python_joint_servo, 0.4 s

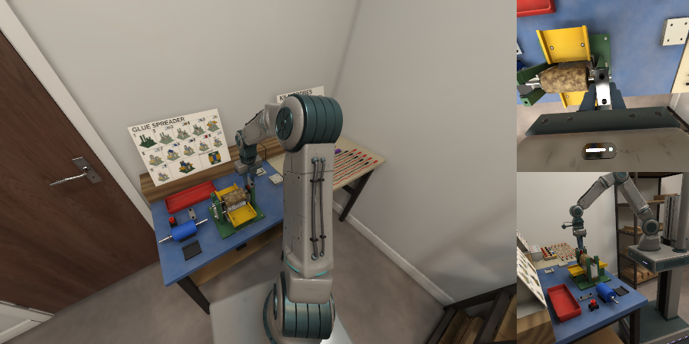R joints 22 26 24 104 -14 52 -4, 550 -28 989, 1 -1 -100, 21 -98 1, 24. Torso joints 523. Base. Camera 3 122 1542, 71 -25 -66, -33 -94 0
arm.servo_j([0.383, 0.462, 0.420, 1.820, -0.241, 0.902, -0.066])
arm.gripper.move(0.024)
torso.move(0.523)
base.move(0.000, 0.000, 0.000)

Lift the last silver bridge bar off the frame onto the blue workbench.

arm.servo_j([0.427, 0.425, 0.425, 1.811, -0.218, 0.944, -0.121])
arm.gripper.move(0.001)
